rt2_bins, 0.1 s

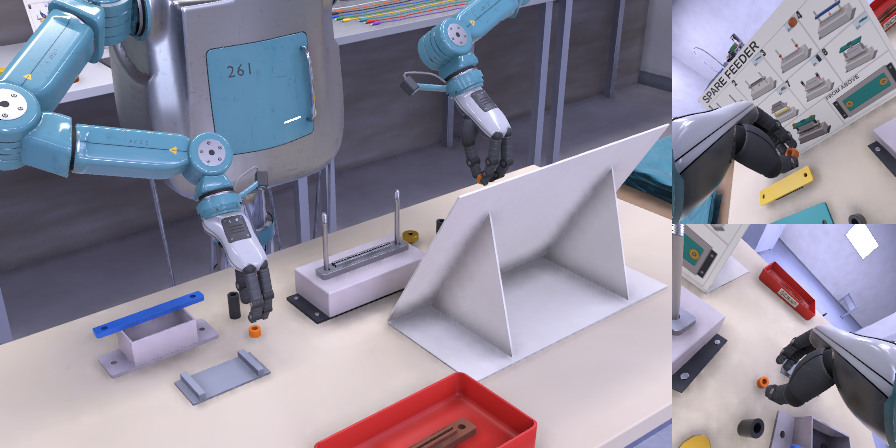R 433 -211 56, 0 0 -100, 99 -14 0, 36, tips 15 22 124, 23 72 126, 6 72 126. L 459 221 158, 1 0 -100, -99 -14 -1, 9, tips 13 -31 124, 24 -54 126, 6 -55 126. Base. Camera 1405 -694 713, -75 49 -44, 56 83 -3

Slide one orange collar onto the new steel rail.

0 128 128 121 128 128 128 168 128 131 128 128 127 128 128 127 128 128 128 128 128 128 128 255 128 128 128 128 128 128 128 128 128 128 128 128
